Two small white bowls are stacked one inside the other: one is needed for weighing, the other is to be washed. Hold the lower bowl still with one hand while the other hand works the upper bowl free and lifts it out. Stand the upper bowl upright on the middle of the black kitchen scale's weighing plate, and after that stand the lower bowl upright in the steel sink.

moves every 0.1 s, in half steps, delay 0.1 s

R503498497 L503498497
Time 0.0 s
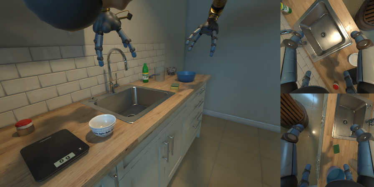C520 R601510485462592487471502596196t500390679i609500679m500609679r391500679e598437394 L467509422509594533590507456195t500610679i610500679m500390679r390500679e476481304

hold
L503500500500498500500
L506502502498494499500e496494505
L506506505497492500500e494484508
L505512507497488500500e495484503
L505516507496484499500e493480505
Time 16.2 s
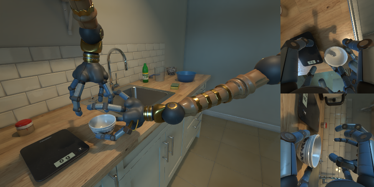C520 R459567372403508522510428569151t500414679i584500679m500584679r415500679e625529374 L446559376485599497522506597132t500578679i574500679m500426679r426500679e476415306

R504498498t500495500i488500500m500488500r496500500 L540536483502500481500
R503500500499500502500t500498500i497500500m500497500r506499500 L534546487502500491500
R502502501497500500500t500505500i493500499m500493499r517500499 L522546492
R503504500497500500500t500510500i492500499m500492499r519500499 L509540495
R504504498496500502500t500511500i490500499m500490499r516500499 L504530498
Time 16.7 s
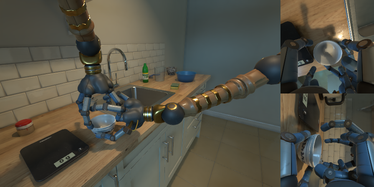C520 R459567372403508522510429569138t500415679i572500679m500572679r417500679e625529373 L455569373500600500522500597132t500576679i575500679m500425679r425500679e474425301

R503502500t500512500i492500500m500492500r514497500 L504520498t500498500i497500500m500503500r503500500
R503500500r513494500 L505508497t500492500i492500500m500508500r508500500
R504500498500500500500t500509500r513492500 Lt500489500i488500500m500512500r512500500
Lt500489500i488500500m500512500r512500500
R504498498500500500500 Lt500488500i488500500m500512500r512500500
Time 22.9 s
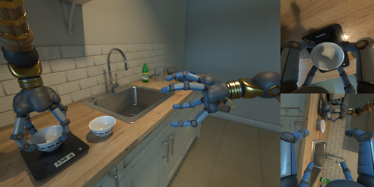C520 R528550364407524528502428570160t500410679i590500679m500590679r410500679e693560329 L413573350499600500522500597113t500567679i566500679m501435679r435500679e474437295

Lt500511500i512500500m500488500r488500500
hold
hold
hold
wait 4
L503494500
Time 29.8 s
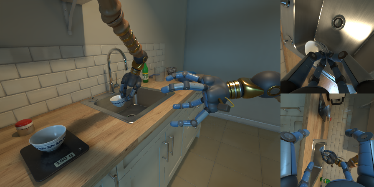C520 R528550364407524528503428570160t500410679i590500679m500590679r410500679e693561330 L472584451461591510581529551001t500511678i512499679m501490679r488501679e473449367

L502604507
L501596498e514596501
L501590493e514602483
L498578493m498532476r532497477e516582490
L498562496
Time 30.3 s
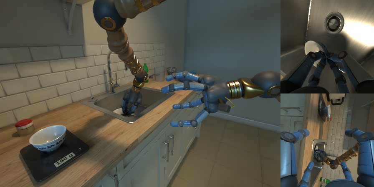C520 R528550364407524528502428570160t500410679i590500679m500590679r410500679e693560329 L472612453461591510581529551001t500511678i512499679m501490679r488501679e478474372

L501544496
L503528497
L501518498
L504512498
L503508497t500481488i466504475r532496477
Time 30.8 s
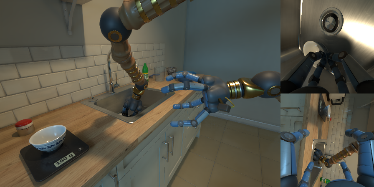C520 R528550364407524528502428570160t500410679i590500679m500590679r410500679e693560329 L472622453460591511581529551001t500511678i512499679m501490679r488501679e481484373

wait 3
Lt500490494i481502488m499517489r517498489
Lt500501500i499500500m500501500r501500500
Li501500500m500499500r499500500
Lt500501500i501500500m500499500r499500500
Lt500501499i501500499m499498499r498499499
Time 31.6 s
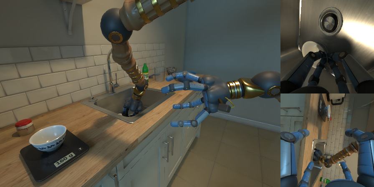C520 R528550364407524528502428570160t500410679i590500679m500590679r410500679e693560330 L472623453460591511581529551005t500513678i514499680m502488680r487501679e482485373

L501500498t500502499i502501499m499498499r498499499
R504498498 Lt500510500i508501499m499489499r491499499
Lt500517501i514501500m498482499r485499500
Lt500517501i517501500m498479500r484500501
Lt500510501i512500501m499488501
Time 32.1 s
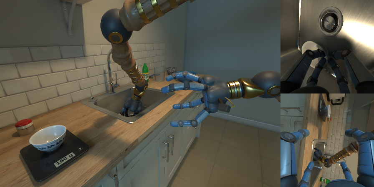C520 R528550364407524528502428570160t500410679i590500679m500590679r410500679e693560329 L472623453460591511581529551023t500522678i520500678m501480678r480500678e482485373

Lt500503500i506500500
Lm500500501r498500500
L504488498m500501500
L509474495
L515452494
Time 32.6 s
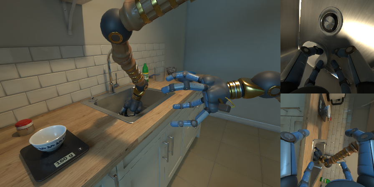C520 R528550364407524528502428570160t500410679i590500679m500590679r410500679e693560329 L472623453460591511581529551044t500532679i532500679m500468679r469500679e481485373

L522432495
L522416495498500499500
L518408494
L518406494498500496500
L521408497
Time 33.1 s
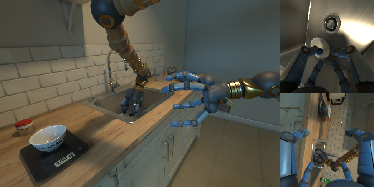C520 R528550364407524528502428570160t500410679i590500679m500590679r410500679e693560329 L476606452461591511581529551044t500532679i532500679m500468679r468500679e476471370

L522408495498498496500
L525406492498498493500
L529410490498500493500e489442478
L532418490497500495500
L532432490
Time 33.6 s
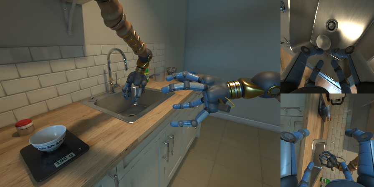C520 R528550364407524528502428570160t500410679i590500679m500590679r410500679e693560329 L483578450465593511582525551044t500532679i532500679m500468679r468500679e472453365

L528452492
L519472495498500499500
hold
hold
L503498497
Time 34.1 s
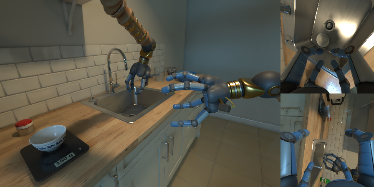C520 R528550364407524528502428570160t500410679i590500679m500590679r410500679e693560329 L488567449466594510583525550044t500532679i532500679m500468679r468500679e472445364

hold
hold
hold
hold
hold
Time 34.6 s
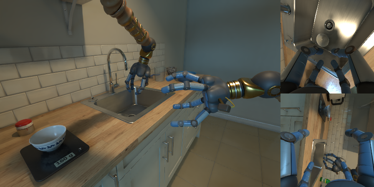C520 R528550364407524528502428570160t500410679i590500679m500590679r410500679e693560329 L488567448466594509583525550044t500532679i532500679m500468679r468500679e472445364

hold
hold
hold
hold
hold
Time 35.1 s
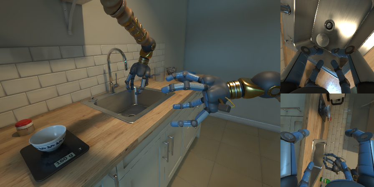C520 R528550364407524528502428570160t500410679i590500679m500590679r410500679e693560329 L488567448467594509583525550044t500532679i532500679m500468679r468500679e472445364

done
